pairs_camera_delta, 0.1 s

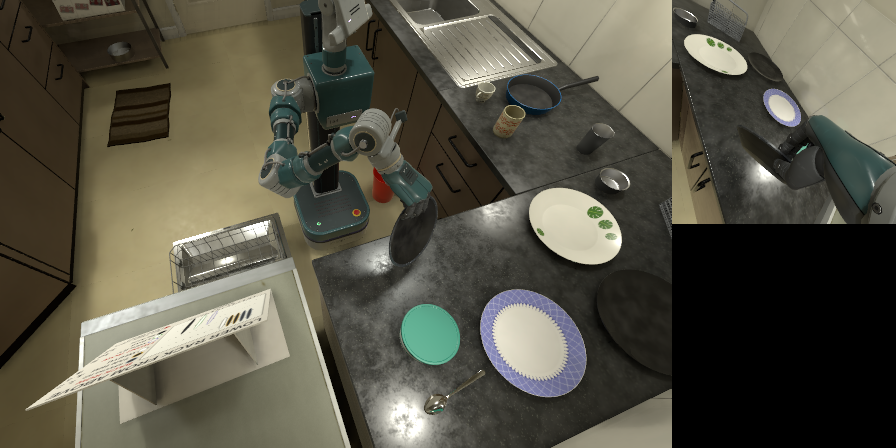R 179 -43 745, 8 53 84, 83 43 -35, 0, tips 17 38 122, 21 51 126, 5 48 123, -12 48 121, -28 49 110. Base. Camera 1729, 1 -48 -88

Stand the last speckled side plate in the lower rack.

position x=-50 y=-32 z=+21 rotation rx=+0.2 ry=-3.8 rz=-6.0 thumb thumb_x=+1 thumb_y=+32 thumb_z=-17 index index_x=-3 index_y=-28 index_z=-16 middle middle_x=+0 middle_y=-7 middle_z=-4 ring ring_x=+0 ring_y=-4 ring_z=-2 little little_x=+0 little_y=+0 little_z=+0
